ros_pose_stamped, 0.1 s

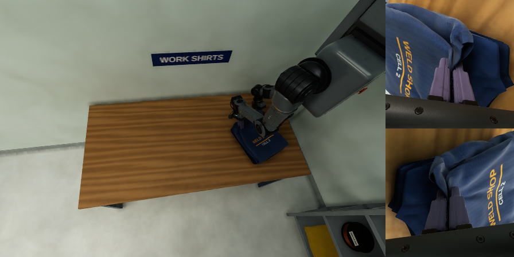R 175 -96 106, -63 0 -77, -77 1 63, 7. L 174 91 105, -64 0 -77, 77 0 -64, 8. Base. Camera -101 795 1271, 34 -29 -89, -53 -85 8
right_pose: {position: {x: 0.1749, y: -0.0957, z: 0.1056}, orientation: {x: 0.664, y: -0.668, z: -0.238, w: 0.238}}
right_gripper: {position: 0.0075}
left_pose: {position: {x: 0.1736, y: 0.0914, z: 0.1051}, orientation: {x: -0.666, y: -0.664, z: 0.238, w: 0.240}}
left_gripper: {position: 0.0078}
base: {forward: 0.0000, left: 0.0000, turn_left: 0.000}

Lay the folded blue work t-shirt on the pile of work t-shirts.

right_pose: {position: {x: 0.1804, y: -0.0961, z: 0.0987}, orientation: {x: 0.659, y: -0.662, z: -0.255, w: 0.252}}
right_gripper: {position: 0.0077}
left_pose: {position: {x: 0.1797, y: 0.0913, z: 0.0987}, orientation: {x: -0.661, y: -0.659, z: 0.252, w: 0.255}}
left_gripper: {position: 0.0084}
base: {forward: 0.0001, left: 0.0000, turn_left: 0.000}
